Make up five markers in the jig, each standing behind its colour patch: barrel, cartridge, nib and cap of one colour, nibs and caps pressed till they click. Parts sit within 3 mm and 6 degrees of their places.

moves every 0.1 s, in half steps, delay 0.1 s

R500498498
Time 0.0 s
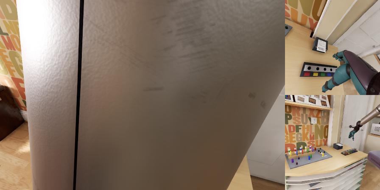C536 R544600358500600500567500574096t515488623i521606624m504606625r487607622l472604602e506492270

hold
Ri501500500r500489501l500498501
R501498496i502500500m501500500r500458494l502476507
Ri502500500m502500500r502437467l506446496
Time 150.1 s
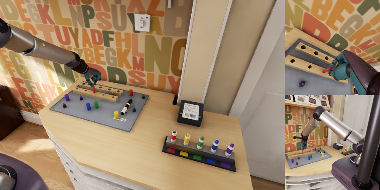C536 R428636462499600500550500587001t515536624i516560625m506544574r490540566l479539559e396532368

R500490498m500500497r500500497
R501478496t501508498i501492498m500500497r500500497l501501498
R501458496t501505499i501495499m500500497l501501498
R505442495t501503499i501496499m500500497r500500497l500501498
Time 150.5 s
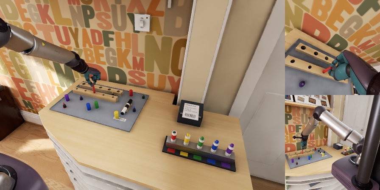C536 R428634462499600500550500587000t515537624i516559625m507544570r490540561l479540556e396530367

R516428486500504500500t501504499m500500497r500501498l500500498
R534424472500508500500i500496499
R559436451500514500500r500502500
R581456432500520500500
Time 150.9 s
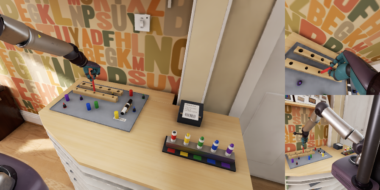C536 R430623460499600500552500585001t515536624i516559625m507544567r490540559l479540554e397524363

R597474420500524500500
R599482416500524500500
R601484416500526500500
R599486416500526500500
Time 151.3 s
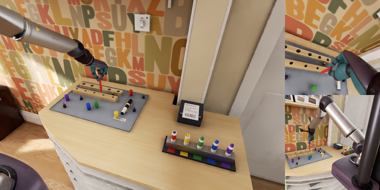C536 R445617448499600500563500578000t515536624i516559625m507544567r490542559l479540553e400516357

R601486416500526500500
R602488414498526500500
R601486416498524500500
R601486416500524500500
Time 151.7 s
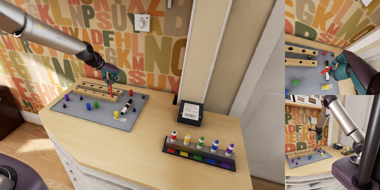C536 R463615433499600501574500567000t515536624i516559625m507544567r490542559l479540553e404511352

R601486416500526500500
R600486414500526500500
R599486416500526500500
R600486414500526500500
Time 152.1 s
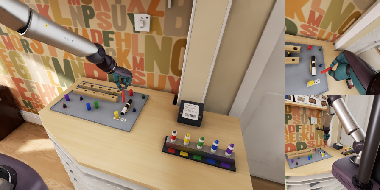C536 R483612416499600500585500553000t515536624i516559625m507544567r490542559l479540553e412507348

R599486416500526500500
R600488414498524500500
R601486416498524500500
R601486416500526500500
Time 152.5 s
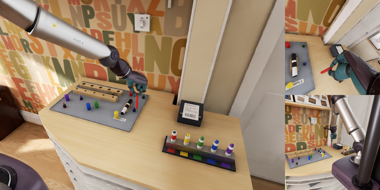C536 R498610402499600501592500540000t515536624i516559625m507544567r490542559l479540553e417506346

R601486416500526498500
R599486416500526498500
R599486416500524500500
R597486418500524500500
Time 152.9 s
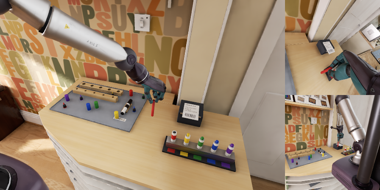C536 R519608385500600500597500523000t515536624i516559625m507544567r490542559l479540553e428506344

R588490425500522500500
R575498435500520498500
R554508453500514500500
R537514466500510500500
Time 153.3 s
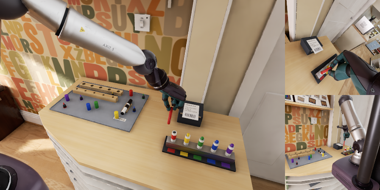C536 R532606374499600501599501512000t515536624i516559625m507544567r490542559l479540553e435507343

R518516482
R507514491
hold
hold
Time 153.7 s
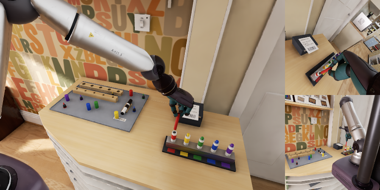C536 R537609370499600501600501507000t515536624i516559625m507544567r490542559l479540553e439509343

R498500500
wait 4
R498498498
R496498498
hold
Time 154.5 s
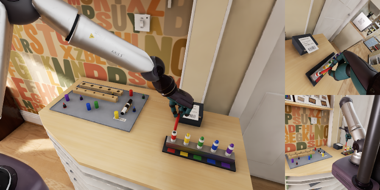C536 R537610370499600501600501507000t515536624i516559625m507544567r490542559l479540553e439509343

hold
hold
R498500498500500498500
R494502497501500494500
R492506497503500490500
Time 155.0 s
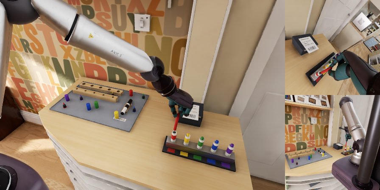C536 R537610370500600501600500507000t515536624i516559625m507544567r490542559l479540553e439509343

R492508497
R494510499
R498510498500500498500
R500510498
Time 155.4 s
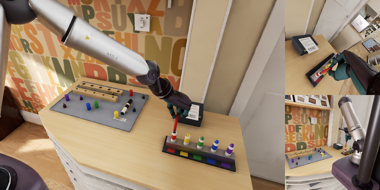C536 R536611370504600502600496507000t515536624i516559625m507544567r490542559l479540553e437509345

R500510498
R498508498
R498506498
R498506498
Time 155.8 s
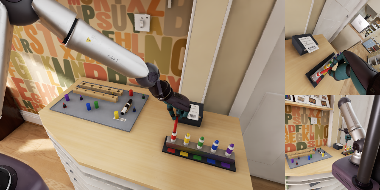C536 R536613369504600502600496507000t515536624i516559625m507544567r490542559l479540553e438510346

R500506498
R500508498
R500508498
R498510498
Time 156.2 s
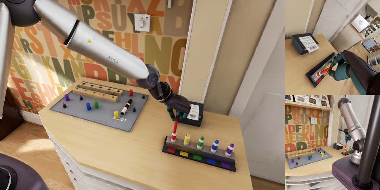C536 R536615369504600502600495507000t515536624i516559625m507544567r490542559l479540553e438511346

hold
hold
hold
R500512498
R500526498
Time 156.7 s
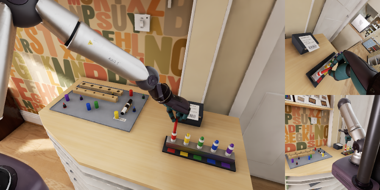C536 R536616369504600502600495507000t515536624i516559625m507544567r490542559l479540553e439512347

R498544500
R498556500
R498558498
R498554498
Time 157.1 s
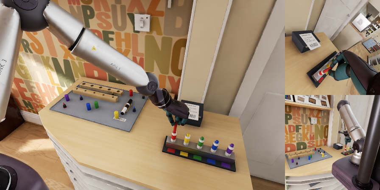C536 R536623370504600502600496507000t515536624i516559625m507544567r490542559l479540553e441515349

R500542498
R500528498
R500518498
hold
